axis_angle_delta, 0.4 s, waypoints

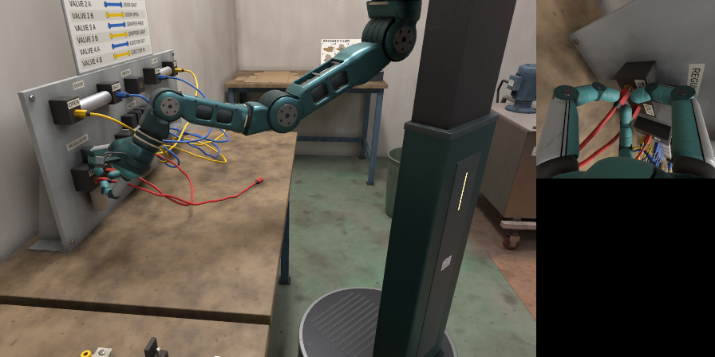R 335 681 943, 69 46 -56, 72 -36 60, 20, tips 0 -19 137, 15 9 136, -16 9 137. Base. Camera -510 860 1290, 72 -56 -42, -62 -78 -2

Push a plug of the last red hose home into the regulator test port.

position: -0.7 -0.9 -0.4; rotation: 0.56 -0.66 0.50 6.5; gripper: 2.0; thumb: 0.0 0.0 0.0; index: 0.1 0.0 0.0; middle: 0.1 0.0 0.0
base: 0.0 0.0 0.0
